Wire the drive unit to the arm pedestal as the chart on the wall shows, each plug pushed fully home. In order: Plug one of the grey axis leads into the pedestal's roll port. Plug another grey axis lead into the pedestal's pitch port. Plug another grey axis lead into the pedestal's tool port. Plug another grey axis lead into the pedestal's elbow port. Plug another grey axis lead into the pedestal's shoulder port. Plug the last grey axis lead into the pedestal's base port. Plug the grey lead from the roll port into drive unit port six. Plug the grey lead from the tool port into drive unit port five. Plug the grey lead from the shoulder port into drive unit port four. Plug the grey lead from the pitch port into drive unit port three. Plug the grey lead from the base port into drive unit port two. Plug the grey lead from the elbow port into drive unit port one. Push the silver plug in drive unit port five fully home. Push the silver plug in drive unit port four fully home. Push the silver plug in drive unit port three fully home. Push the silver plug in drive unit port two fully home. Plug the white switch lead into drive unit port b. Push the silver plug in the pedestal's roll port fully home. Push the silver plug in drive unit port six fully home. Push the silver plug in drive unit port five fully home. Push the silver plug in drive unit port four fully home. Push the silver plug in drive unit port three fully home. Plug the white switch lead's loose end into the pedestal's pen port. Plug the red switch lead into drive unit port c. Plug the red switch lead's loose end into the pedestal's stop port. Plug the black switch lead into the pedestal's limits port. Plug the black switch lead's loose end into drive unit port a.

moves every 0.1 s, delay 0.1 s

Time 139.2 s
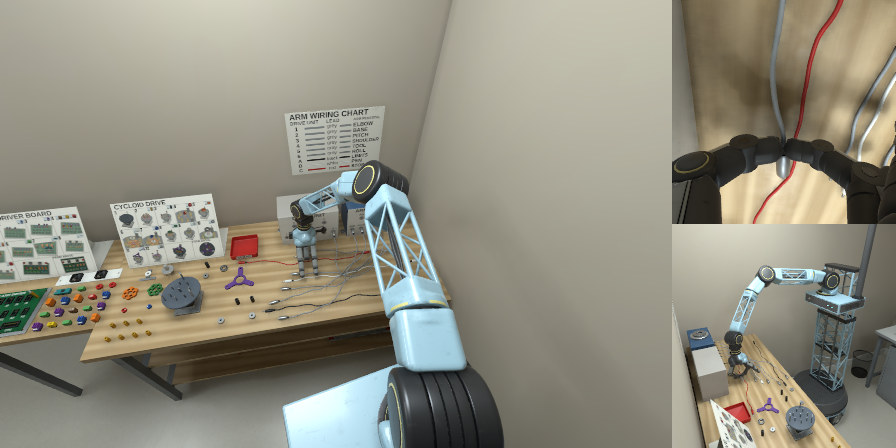C545 R463763457493599493527495404000t500486658i530618663m500510660r470618663e529618400

hold
hold
R502492499501506500500
R505485499502512500500
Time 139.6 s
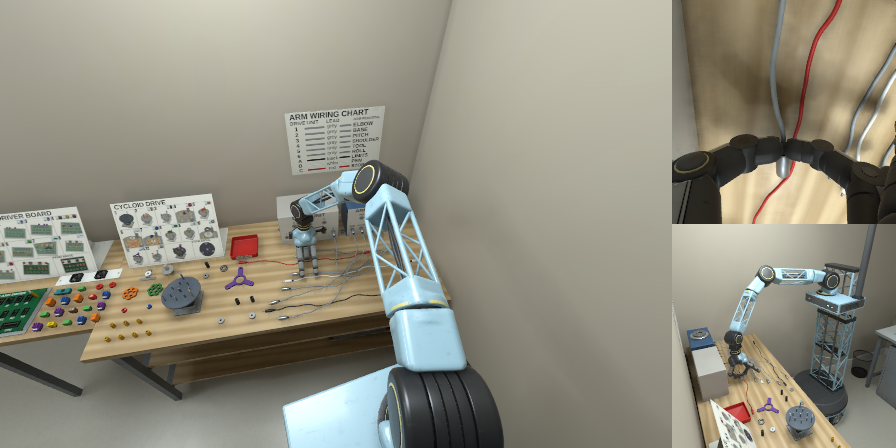C545 R463764457493599492526494404000t500486658i530618663m500510660r470618663e529618400

R507481499502517500500
R508484498502518500500
R509487497502519499500
R512488497502520499500t500503498r500499500
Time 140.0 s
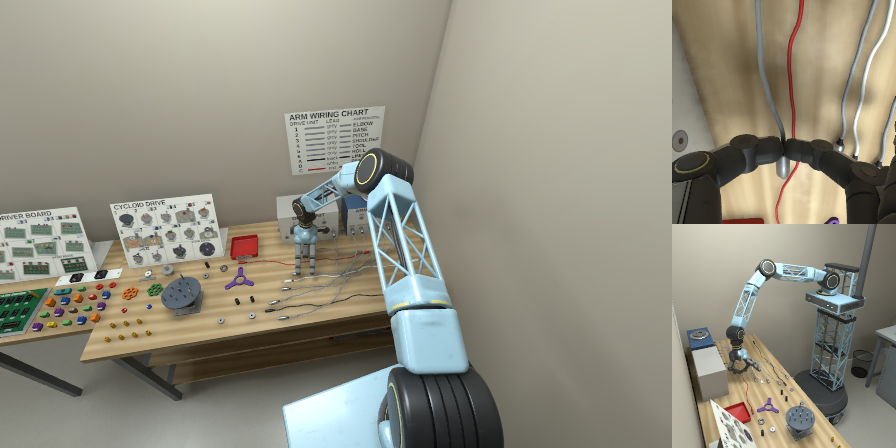C546 R465757457492600498503498400000t500487658i530618663m500509660r470618663e530608398

R514490497502520500500
R516494497502519500500
R516497496502519500500
R515497496502520499500
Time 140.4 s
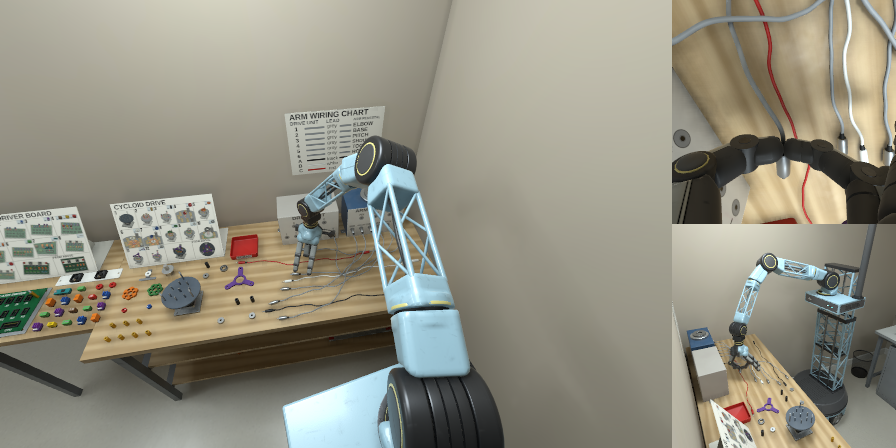C545 R471754456492600503475501403000t500487658i530618663m500509660r470617663e529598396

R516498496502520499500
R517500496502520499500
R517501497502519499500
R516501497502519499500
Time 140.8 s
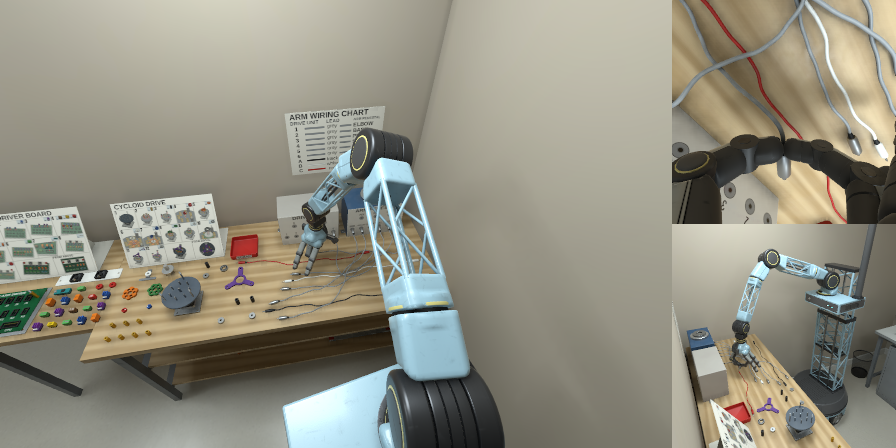C545 R477753454495600508448504414000t500487658i530618663m500509660r470617663e525592394

R516501497503519500500
R516501498503520500500
R517502499502520499500
R516503502502520499500
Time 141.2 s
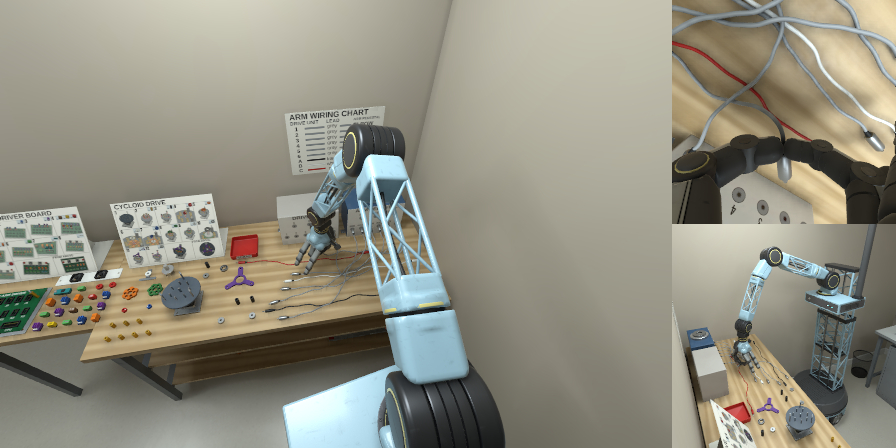C545 R484754454497599513427507432000t500487658i530618663m500509660r470617663e520587392

R514504505503520499500
R512505508503519499500
R507505511502519499500
R504506514502520499500
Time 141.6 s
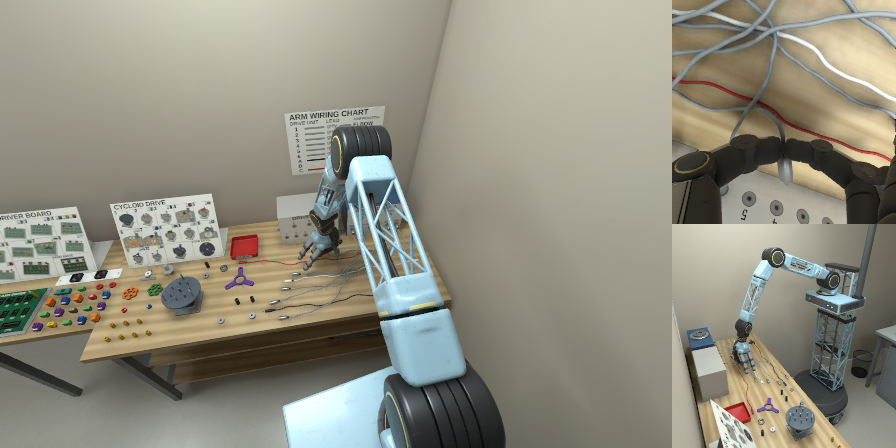C545 R490756457503599516410509458000t500487658i530618663m500509660r470617663e512587390

R499506515503520499500
R497506515503518499500
R495506522502512500500
R496506529501506500500
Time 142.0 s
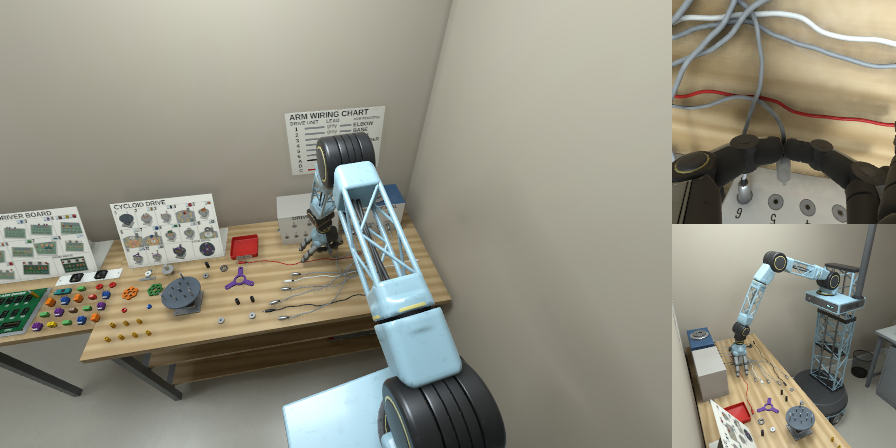C545 R489758464507598518402511482000t500487658i530618663m500509660r470617663e504593390

R497505527
R496502521
R498499511
R500499504
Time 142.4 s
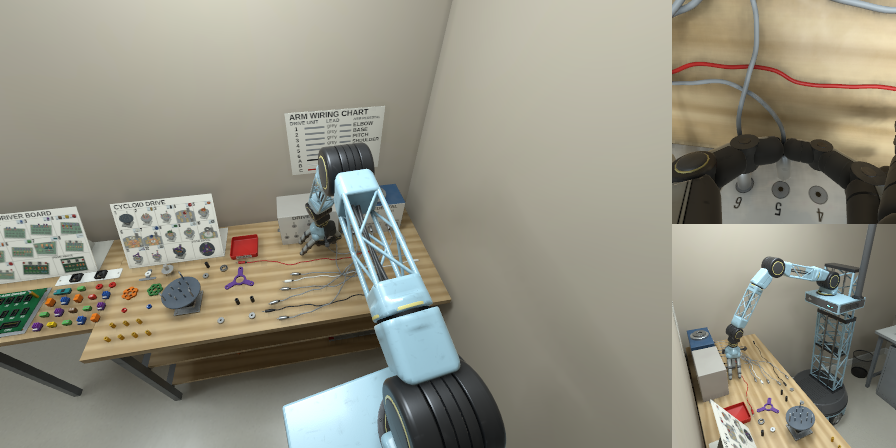C545 R488759472508598518402511484000t500487658i530618663m500509660r470617663e505599392

hold
hold
hold
hold
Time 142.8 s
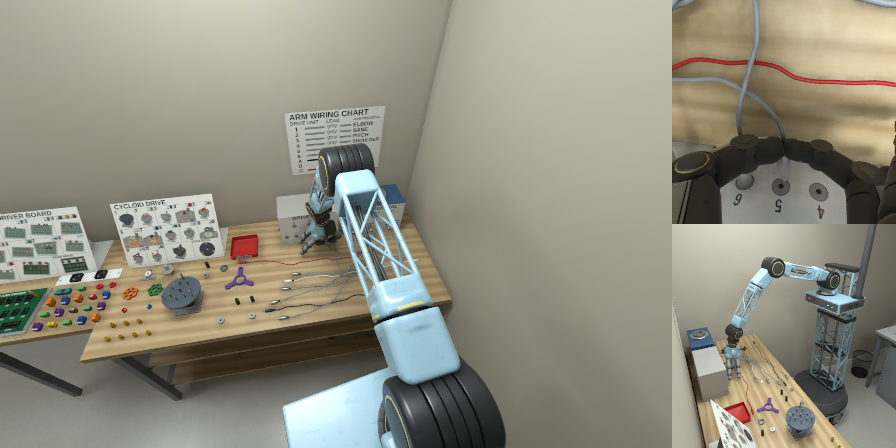C545 R488759473508598518402511484000t500487658i530618663m500509660r470617663e505599392

hold
hold
R500498504495502500500
R501496507492504500500
R501497509493503500500
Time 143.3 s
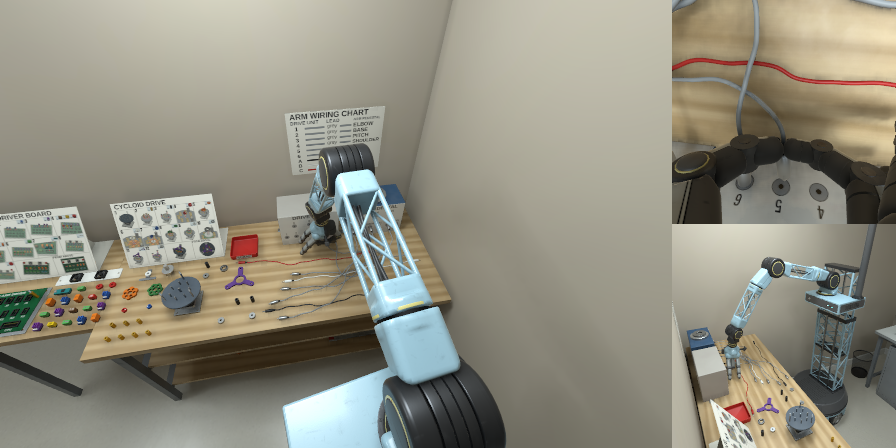C545 R488759474508599514402511485000t500487658i530618663m500509660r470617663e508602394

R499499506
R498500505
R500500505
hold
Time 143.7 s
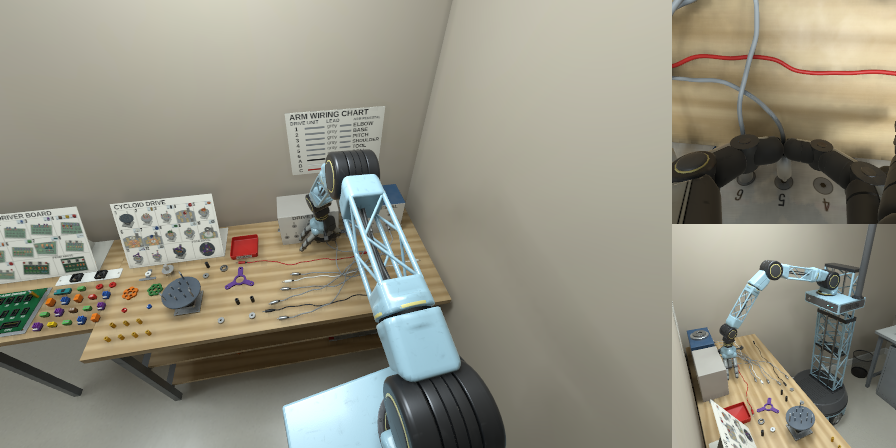C545 R488758476509599510401510486000t500487658i530618663m500509660r470617663e509604394

R500499502
hold
hold
hold
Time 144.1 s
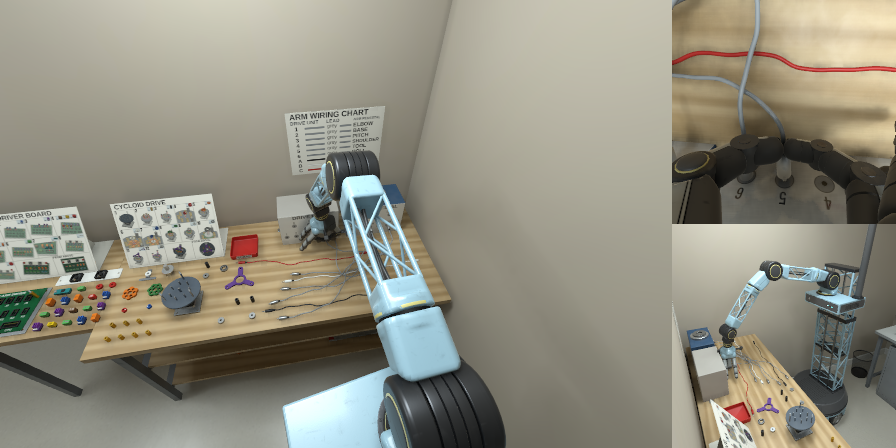C545 R488759476509599510401510486000t500487658i530618663m500509660r470617663e509605395

R499499502503498500500
R498498503505497500500
R497497504506496501500
R496497505506496501500m500495497
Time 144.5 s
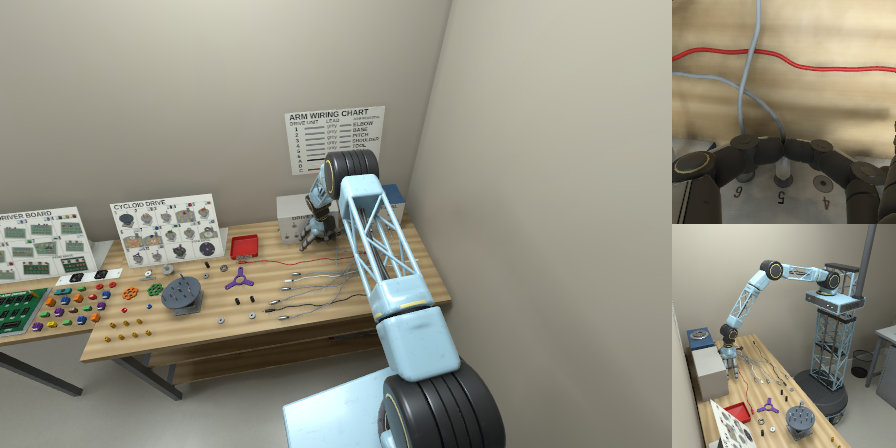C545 R488759476508599513402510484000t500487658i530618663m500509660r470617663e508604394

R496498507505497501500t500504498i500499501m500494497r500499501
R496497509504498500500i500498501m500493496
R496497510t500505498r500498502
R496496511t500506497m500492495r500498502
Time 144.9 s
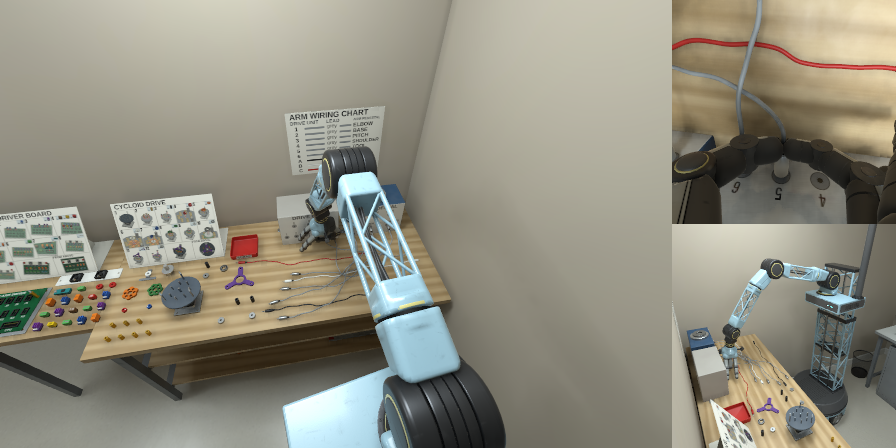C545 R487759477507598519402511481000t500487658i530617664m500509660r470616663e507602394

Ri500498501m500491495r500497502
hold
Rt500507496i500497502m500490494r500497502
hold
Rt500508496i500497502m500488493r500498502
R498498506t500506496i500499501m500490494r500500501
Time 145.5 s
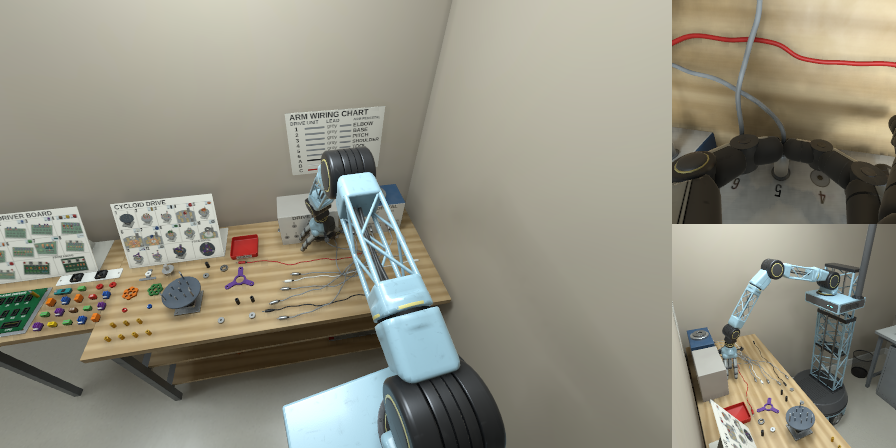C545 R487758478507598519402511481000t500487658i530613666m500509660r470612667e506602394

R499499502t500501498i500505497m500498497r500505496
R500500500t500494500i500510493m500507499r500511492
Rt500492501i500512491m500510500
Rt500491501m500511501r500509493
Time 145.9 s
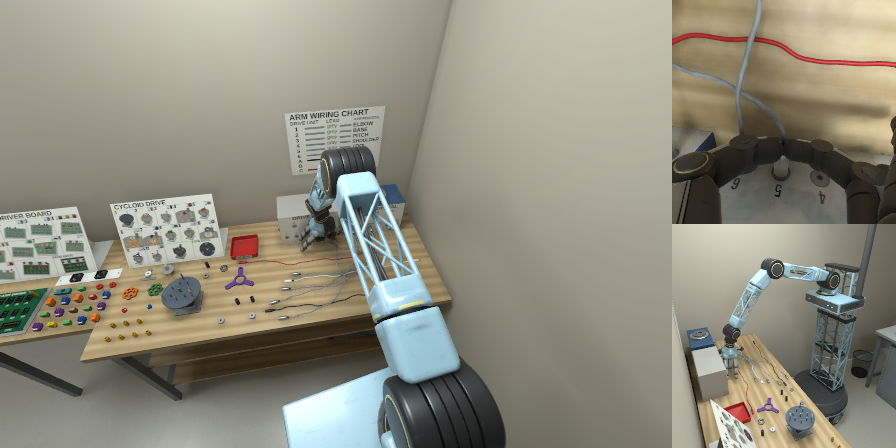C546 R487759478507598520402511481003t500485657i530618662m500511659r470618662e506601393

Rm500506501
Rt500498500
hold
R500497499
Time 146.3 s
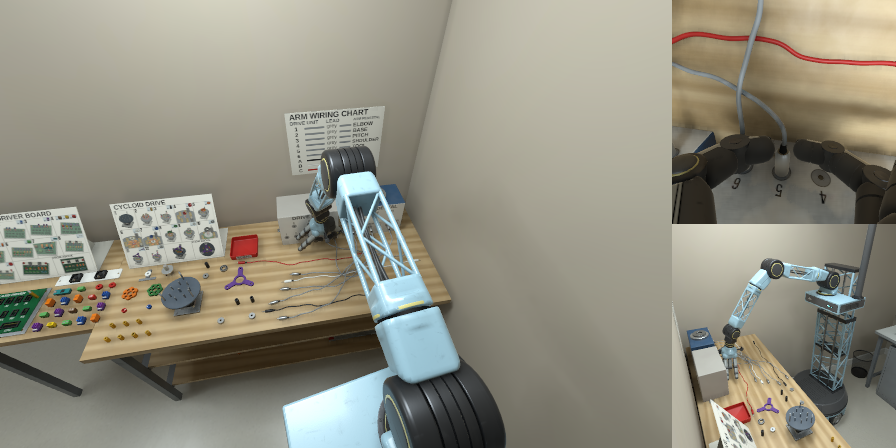C545 R487759478507598520402511481018t500478658i530624657m500519660r470625657e507601393

R500493497
R501486493
R502480487
R501482477
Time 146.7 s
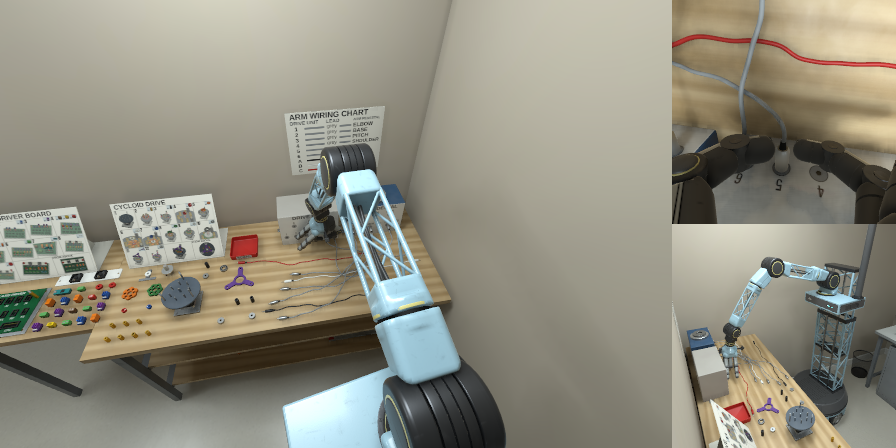C546 R487755476507598520402511481017t500479658i530624657m500519660r470625657e506595391

R499490465
R496498455
R492500449499499500500
R491500453499494500500
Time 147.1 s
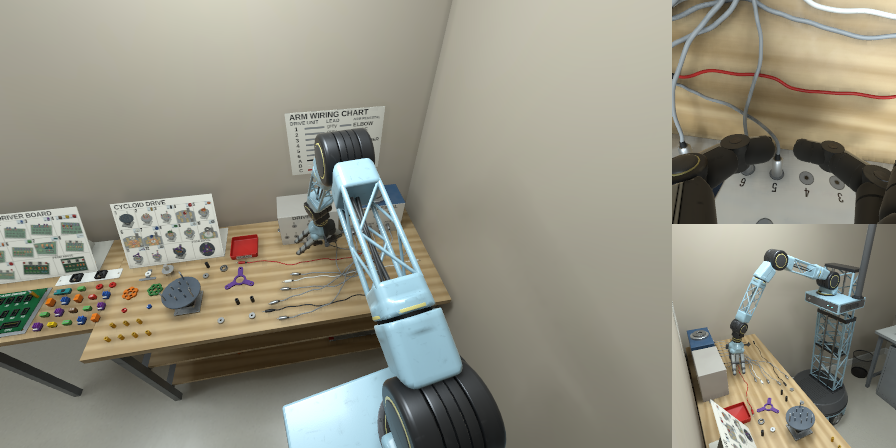C546 R486751461506598521402511481017t500479658i530625657m500519660r470625657e501584386

R492500466498487499500
R493500477497482499500
R492500481497480500500
R491500481497480500500
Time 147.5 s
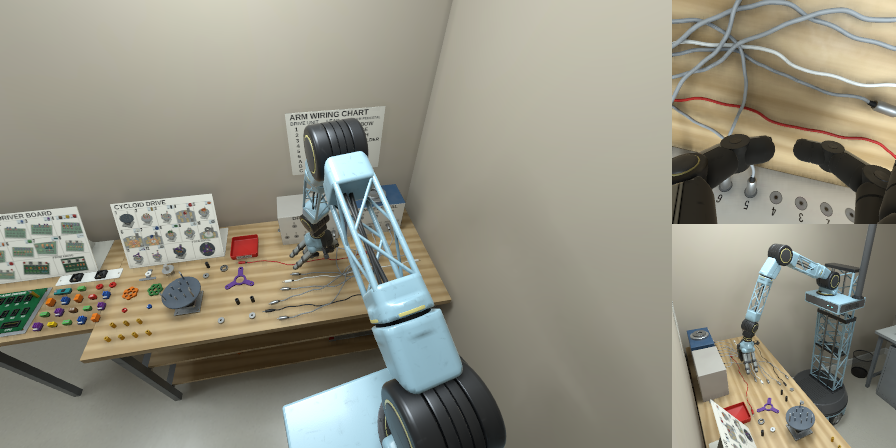C545 R483751449504598520407511466017t500479658i530625657m500519660r470625657e500580384

R491499480497480500500
R489500481497480500500
R490500482497480500500
R489500482497481500500
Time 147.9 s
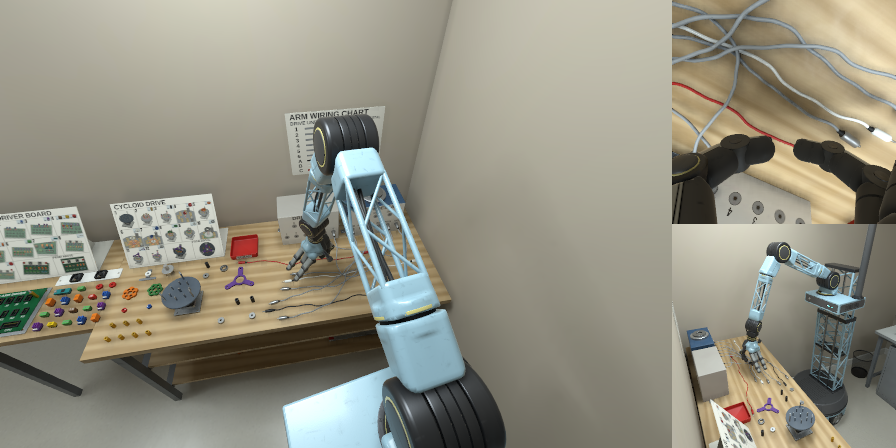C545 R479751441499599517420509440017t500479658i530625657m500519660r470625657e505578384

R488500482497480500500
R488500482497480501500
R488500483497480501500
R489500483497481500500
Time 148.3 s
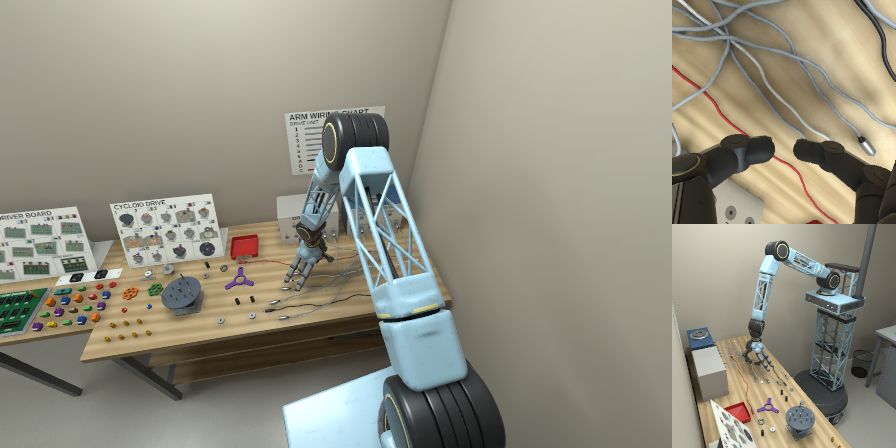C545 R474751433495599511443506418017t500479658i530625657m500519660r470625657e512577386

R487501483497480500500e511503504
R487501482497480500500
R487501483497480500500
R488502483497481500500
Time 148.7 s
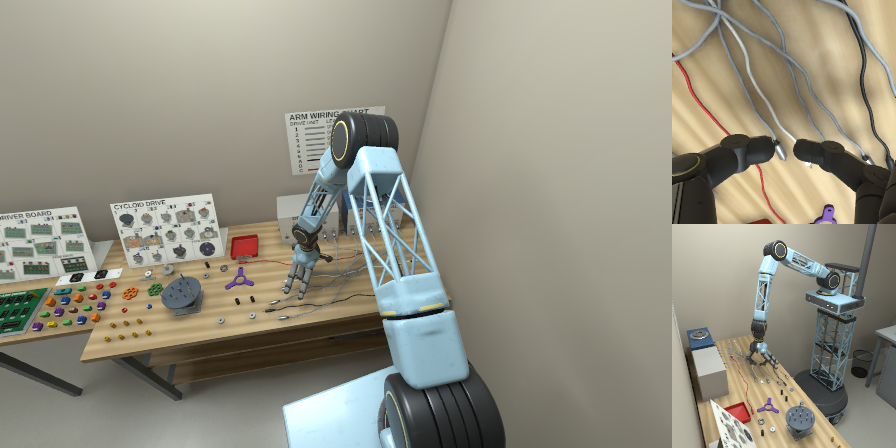C545 R468751425493600506469503405017t500479658i530625657m500519660r470625657e515579387

R488503483497481500500
R488504483497480500500
R488505483497480500500
R489508484497480500500
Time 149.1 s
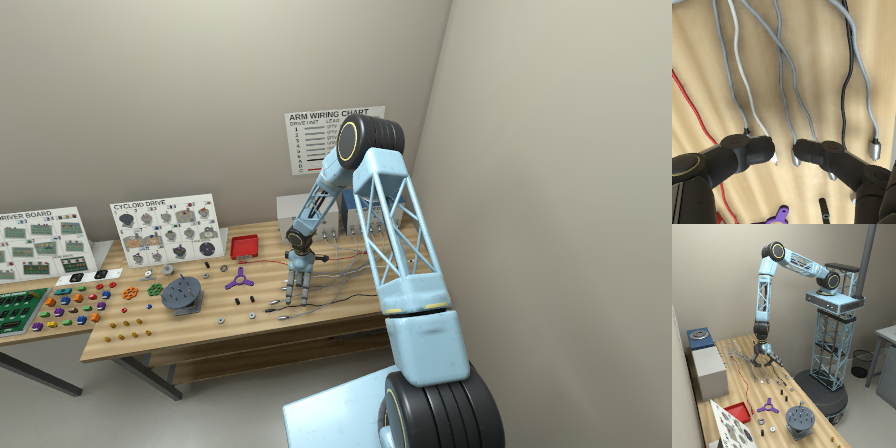C545 R464752419492600501493500400017t500479658i530625657m500519660r470625657e518581389

R490510485497480501500
R491514485497482501500
R493517486498485500500
R493519488498489500500
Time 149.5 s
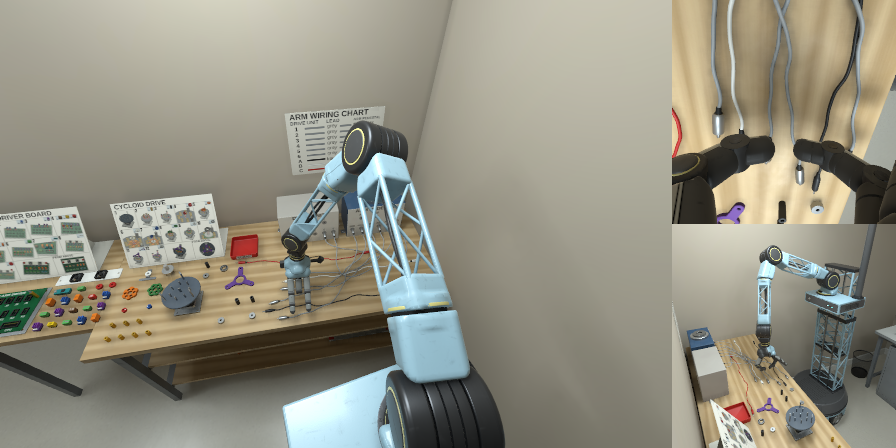C545 R459757412493600494523496403017t500479658i530625657m500519660r470625657e520590393

R494519490
R497514493
R499507496
hold
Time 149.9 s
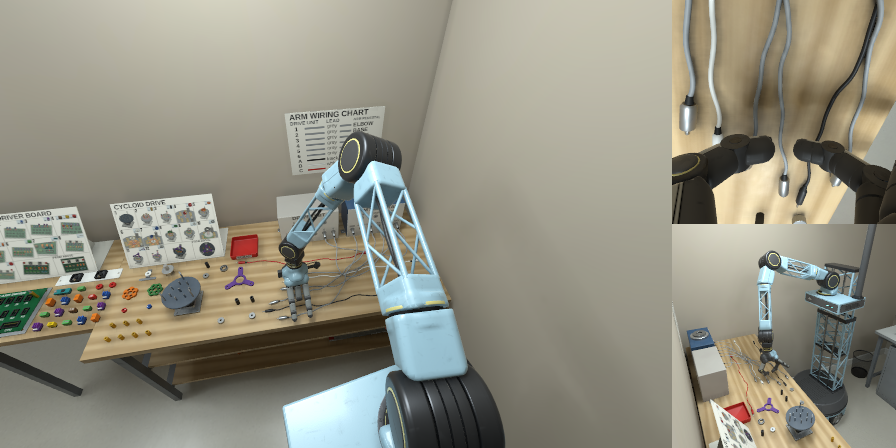C546 R458764408493599492530494405017t500479658i530625657m500519660r470625657e518595394

hold
hold
hold
R499508502
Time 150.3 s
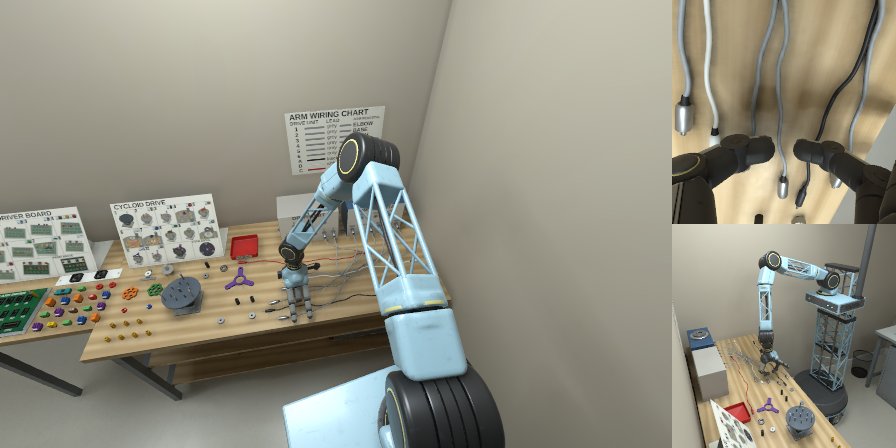C545 R458764408493599492530494405017t500479658i530625657m500519660r470625657e518595394

R498515503
R492515500
R485508495
R480503490501499500500
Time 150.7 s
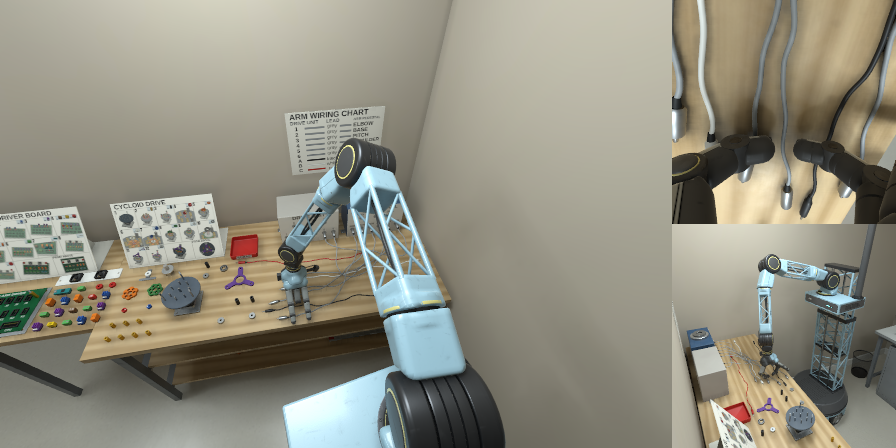C546 R455769408493599492530494405017t500479658i530625657m500519660r470625657e517599394

R478501489
R478500489
R479500489
R481501491
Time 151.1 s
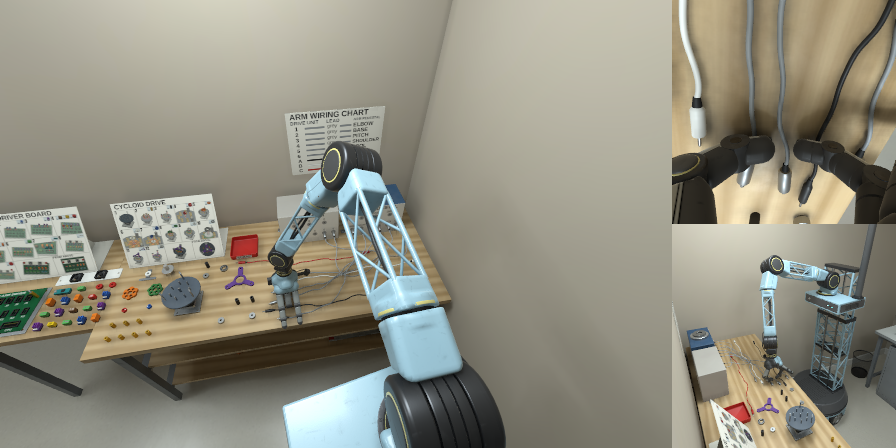C545 R446769403494600493531495405017t500479658i530625657m500519660r470625657e507599393

R484502494
R491502497
hold
hold
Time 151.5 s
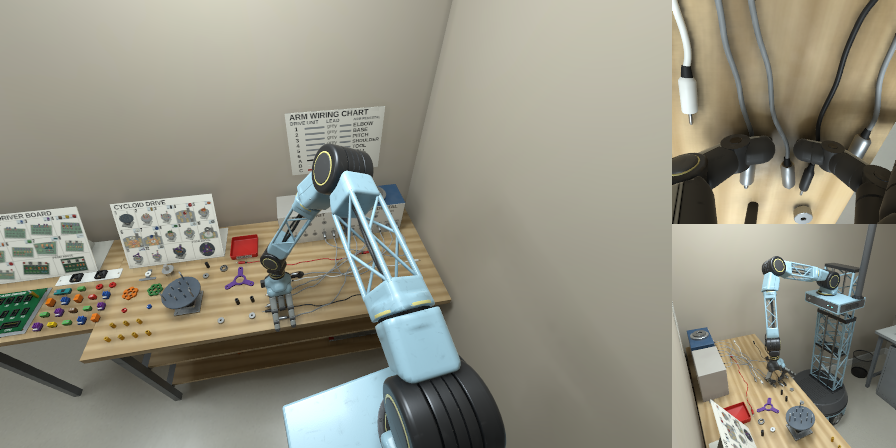C545 R441770402493600493531495405017t500479658i530625657m500519660r470625657e503600392

hold
R502494500499497500500
R504489502499494500500
R510492507500492500500
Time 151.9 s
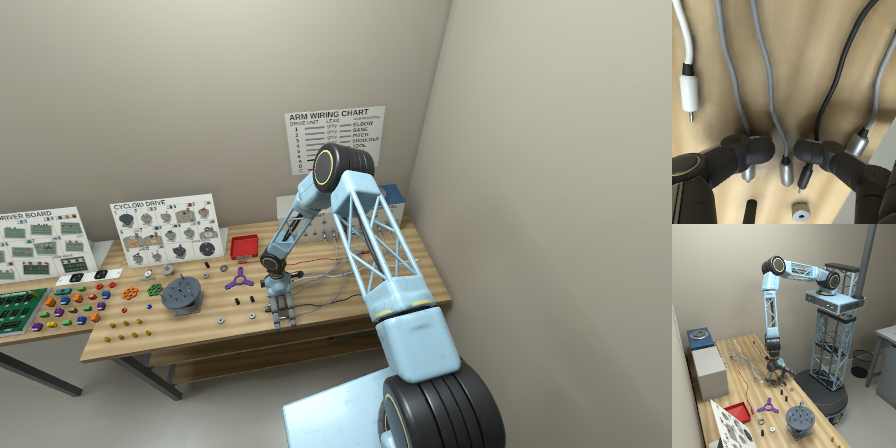C545 R442768402494599492533495406017t500479658i530625657m500519660r470625657e504600392

R512500509500493500500
R507506503500495500500
R497507496
R488505491500499500500
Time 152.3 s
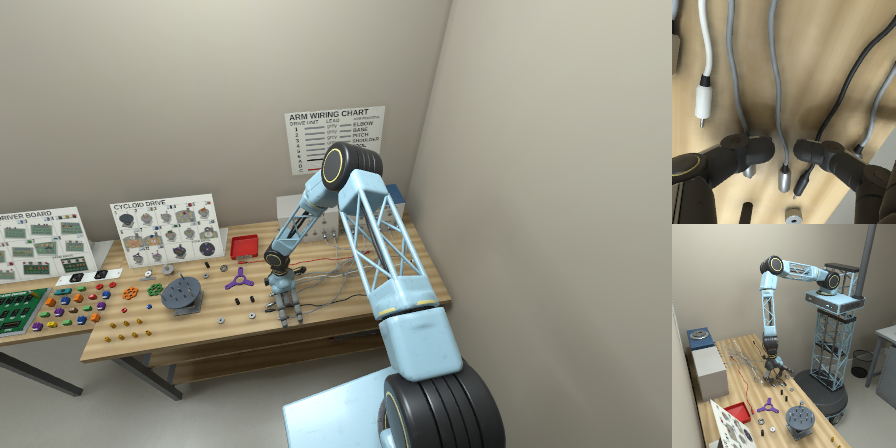C546 R444769403494599492541495409017t500479658i530625657m500519660r470625657e508601393

R484502490
R485502491
R488503493
R493503496
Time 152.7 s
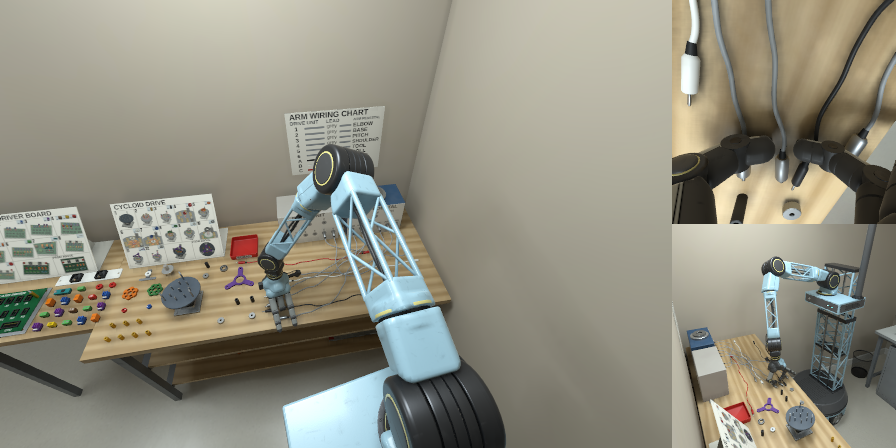C545 R439769400494599492541495409017t500479658i530625657m500519660r470625657e504601392

hold
hold
R502496500
R506490503t500499501
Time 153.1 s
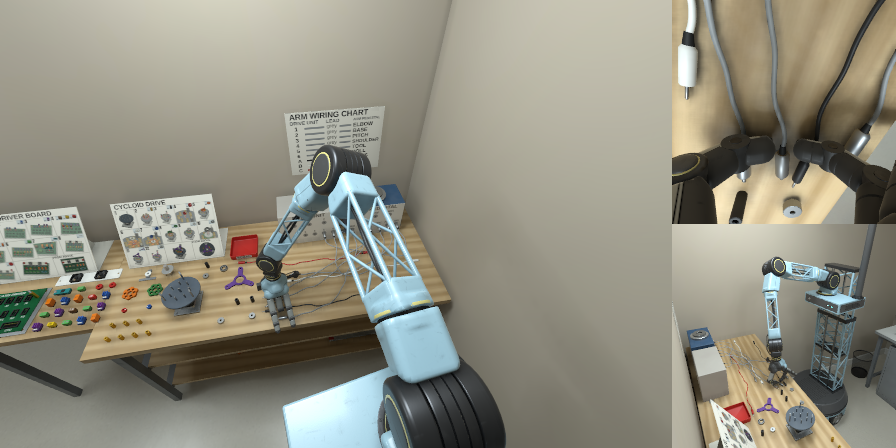C545 R438769400494600492541496409017t500479657i530625657m500519660r470625657e502601392

R512490508
R517495511
R519500512
R519502513
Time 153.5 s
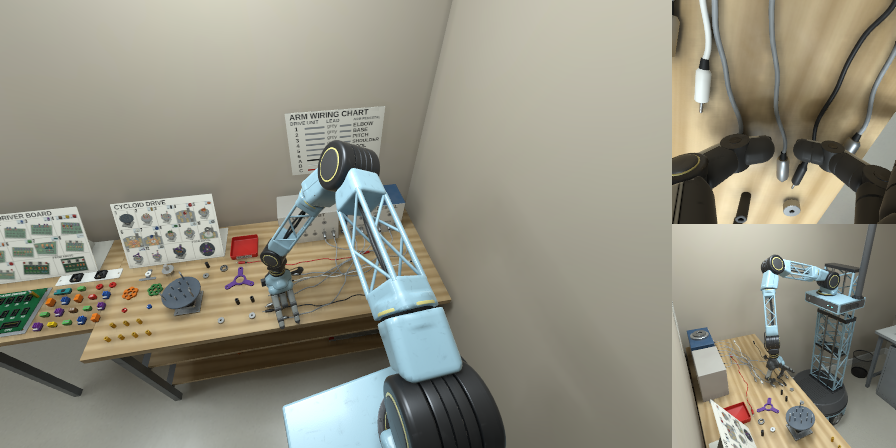C545 R444767403494599492541495409018t500478658i530625657m500519660r470625657e509599393

R519503513
R516505512500499500500
R505506504
R493505495
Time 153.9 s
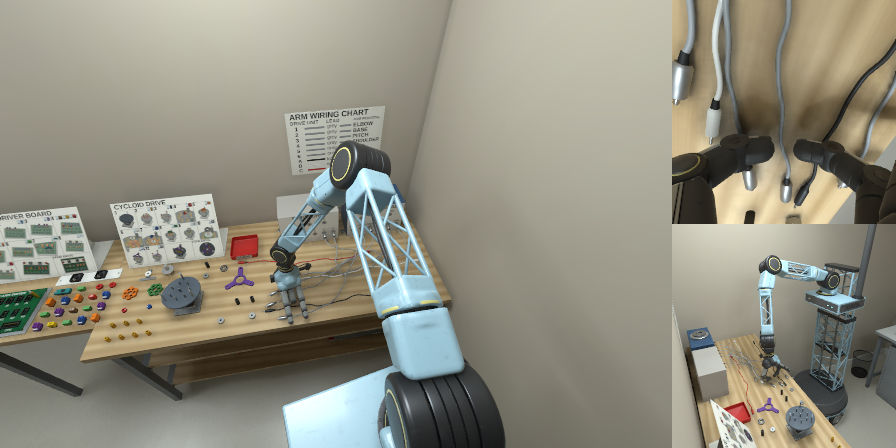C546 R450768408494599491542495409018t500478658i530625657m500519660r470625657e514601395

R484503489
R482501487
R482501486
R482500486t500501499
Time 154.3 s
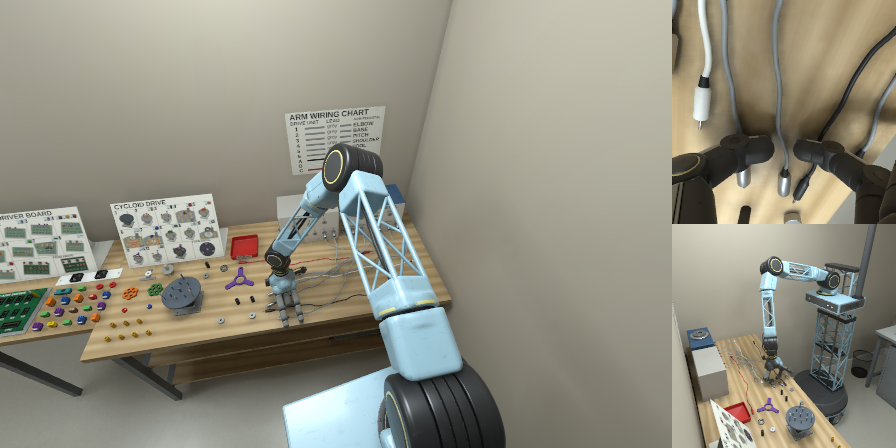C545 R444769403494599492542495409018t500478658i530625657m500519660r470625657e509601394

R484501489
R487502493
R492503497
R496502498
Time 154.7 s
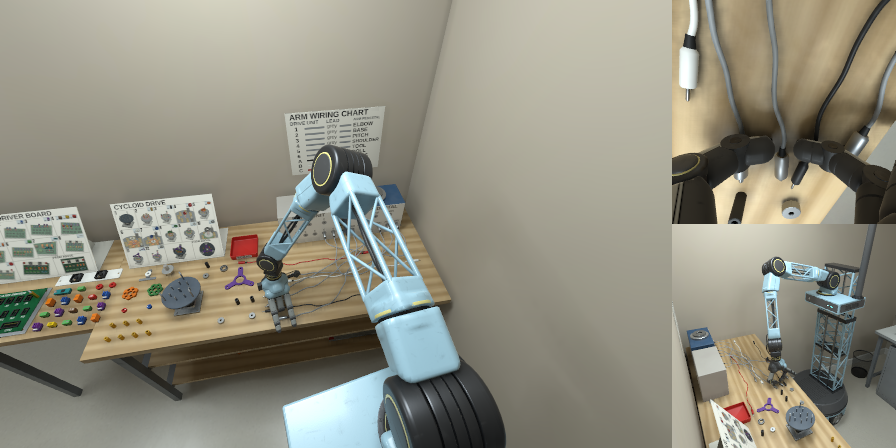C545 R438769400494600492542495409017t500479657i530625657m500519660r470625657e503601392

Rt500500501
hold
Rt500499501
Rt500502501m500498500
Rt500505500m500495500
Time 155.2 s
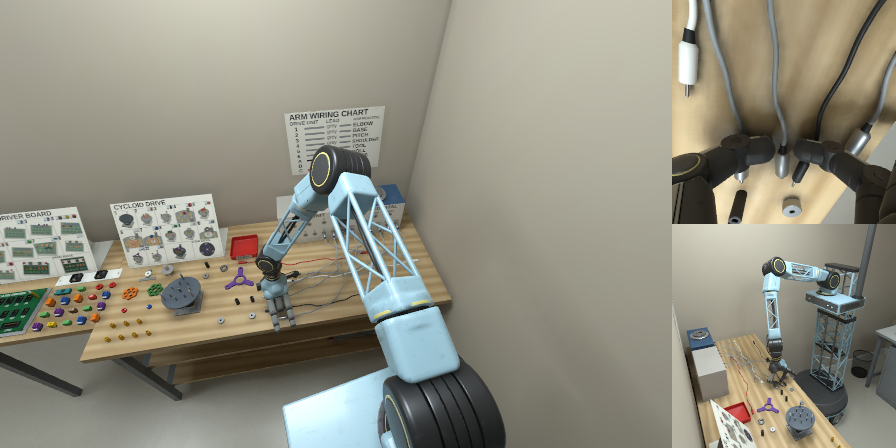C545 R438769400494600492542496409017t500479657i530625657m500519660r470625657e502601392

hold
Rm500495500
Rt500504500m500495500
Rm500495500
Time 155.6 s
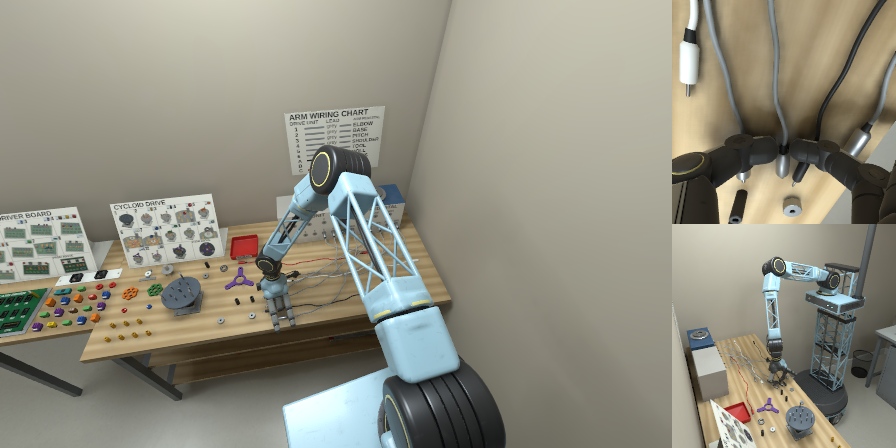C545 R438769400494600492542496409009t500483657i530625657m500515660r470625657e502601392

Rt500503500m500495500
Rt500504500m500495500
Rm500496500
Rt500499500m500499499
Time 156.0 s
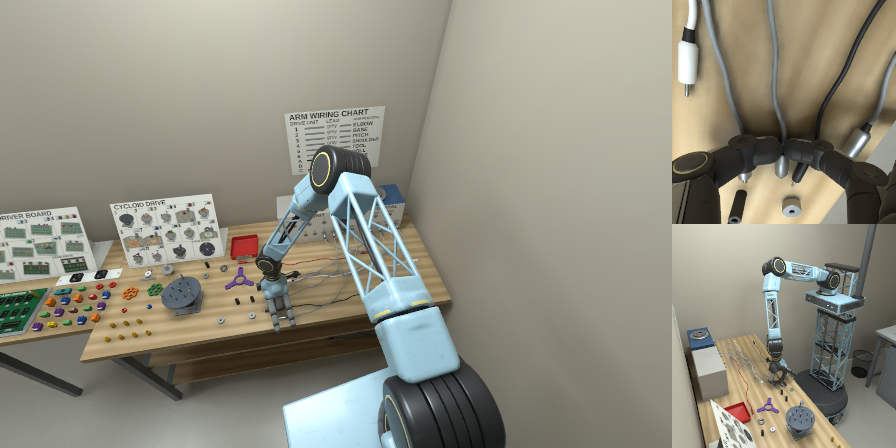C545 R438769400494600492542496409000t500486657i530625657m500509660r470625657e502601392

Rt500507496i500498502m500487492r500498502
Rt500513492i500494505m500478485r500494505
Rt500517489i500492507m500472480r500492507
Ri500492507r500492507
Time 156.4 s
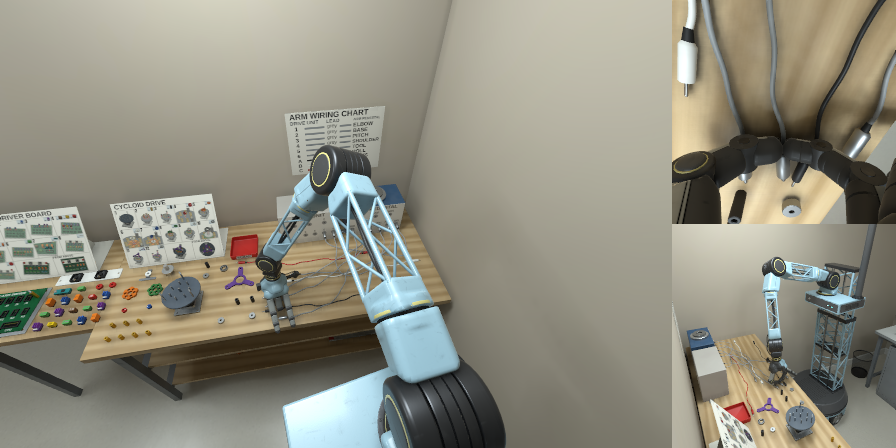C545 R438770400494600492542495409000t500487657i530623659m500508660r470623659e502601392

Rt500517489i500492506r500492506
Ri500492506m500472479r500492506
Ri500493505r500492505
Ri500493505r500492505
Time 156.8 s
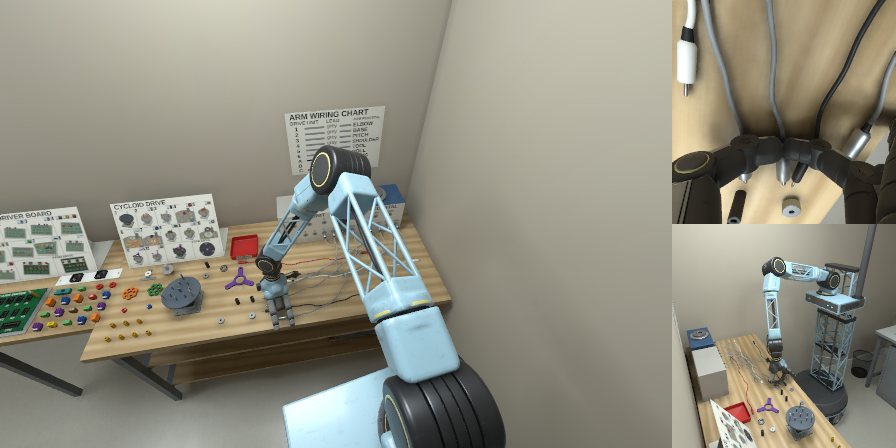C545 R438770400494600492542495409000t500487658i530613667m500508661r470613667e502601392

R500500500i500495503
R500498500t500518488i500497502r500493504
R500494501
R500491501i500496502r500495503
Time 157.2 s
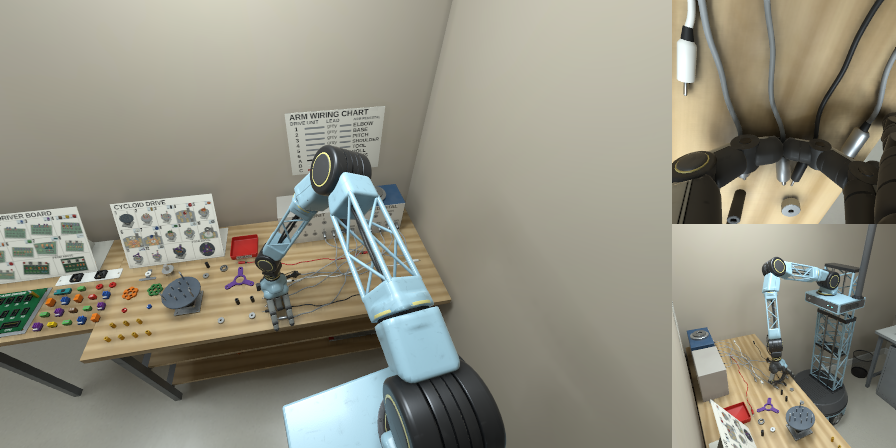C545 R438769399494599492542495409000t500487658i530609670m500508661r470605672e502601392

R500487500t500514491i500496503m500476484r500495502
R500485500t500511493i500494503m500481488r500494503
R500485500t500509495i500494503m500485491
Rt500507496i500499500m500489493r500497501
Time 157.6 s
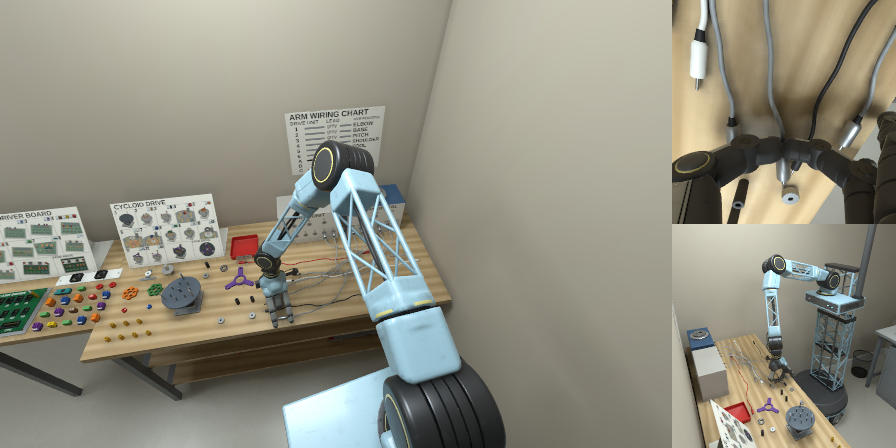C545 R438764400494600492542495409000t500487658i530603673m500508661r470597676e504596391

R500497500t500504498i500501499m500492496r500502498
Ri500504497m500493496r500509495
Ri500506496r500513493
R501499500i500507496r500512494
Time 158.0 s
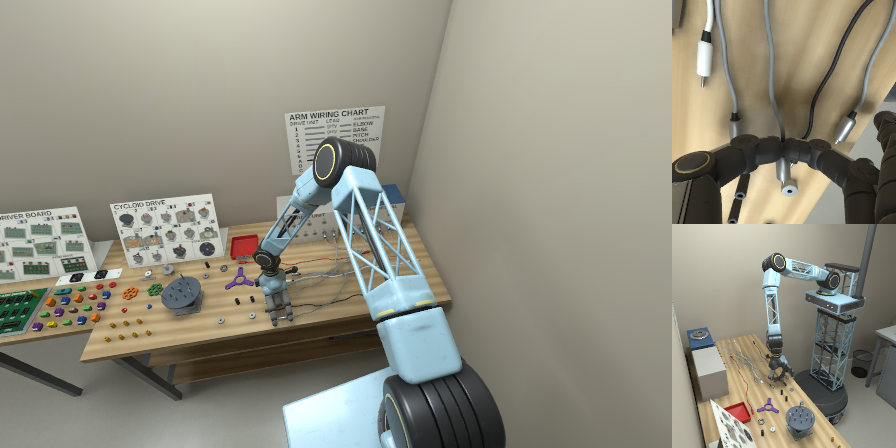C545 R438762400494599492542495409000t500487659i530603673m500508661r470598675e505596391

R504493503500503500500t500505497m500492495
R507485508500508499500i500502499m500491495r500502499
R511480513501514499500t500506496i500499501m500490494
R513482514501517499500i500498501
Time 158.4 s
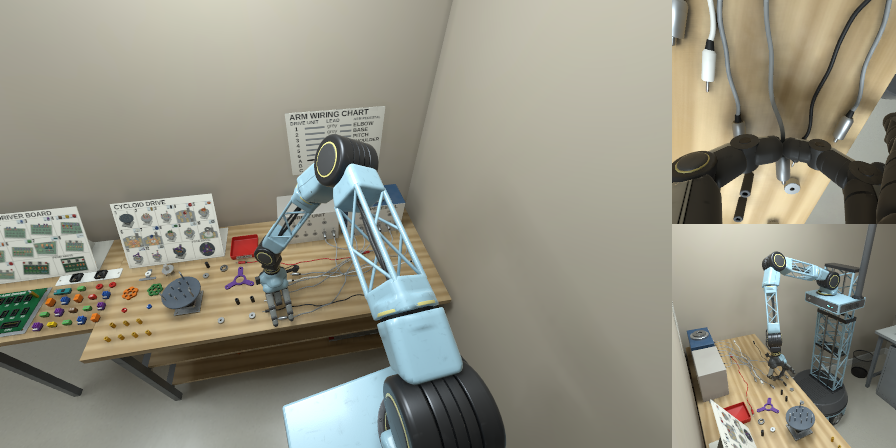C546 R439760401494600492537495407000t500487659i530609669m500508661r470610669e506593390

R514486516502519499500t500507496m500489493r500499500
R516490518502520498500m500488493
R516493519502520498500t500508495m500488492
R517496519501520499500i500501499m500487492
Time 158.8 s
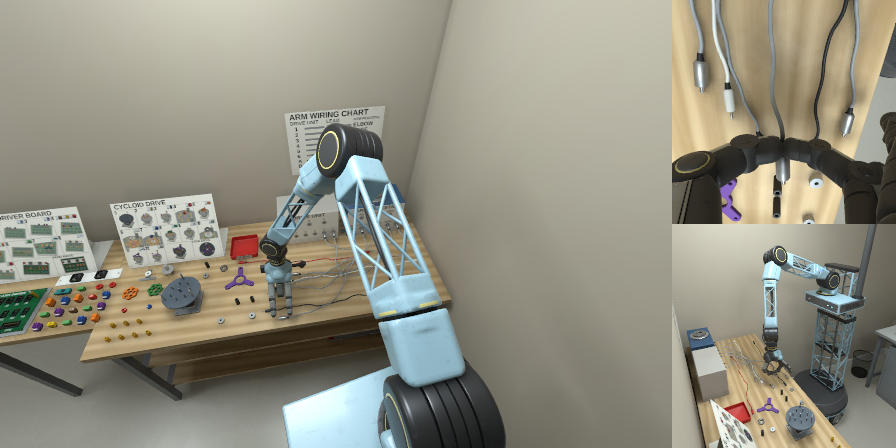C545 R445754408494600496512497401000t500487659i530607670m500508661r470608669e507586388

R517498519502520499500t500509495m500486491r500501499
R517499520502520499500i500502499
R516499519502520498500t500510494m500485490r500501500
R517499520502520498500i500501500m500484490
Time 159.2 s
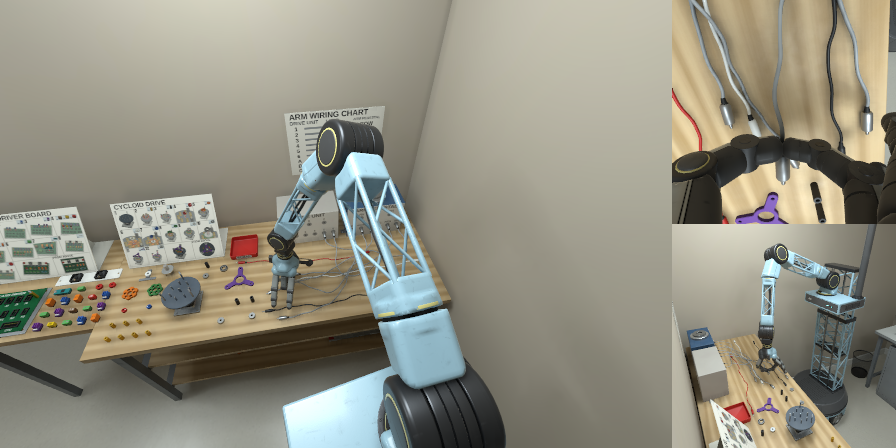C546 R451752416495600500484499401000t500487659i530608669m500508661r470608669e507583387

R517500520502520499500t500511494i500499501m500483489r500499501
R516500520502520499500
R516501519502520499500t500511493m500482488r500498501
R517501520502519498500t500512492m500481487r500498501
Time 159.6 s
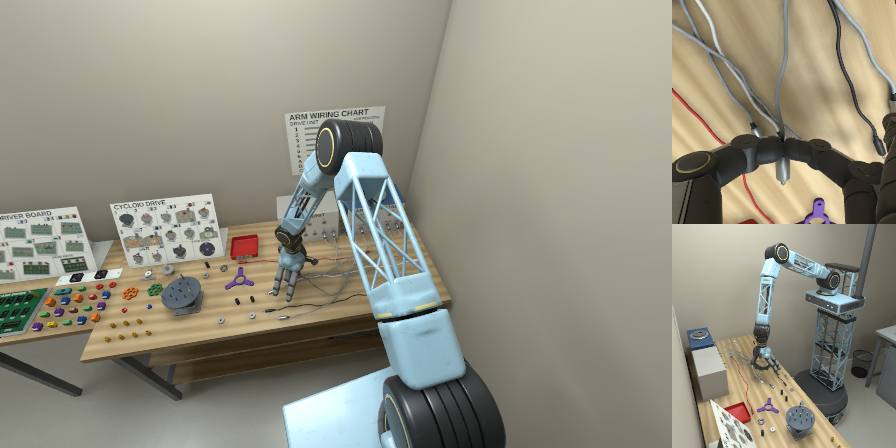C545 R458752424497600503456502410000t500487659i530609669m500508661r470608669e506582386

R517501519502519498500
R517501520502520499500t500513492i500499500m500479486r500498501
R516501520502520499500
R516502520502520499500t500514491i500498501m500478485r500497501
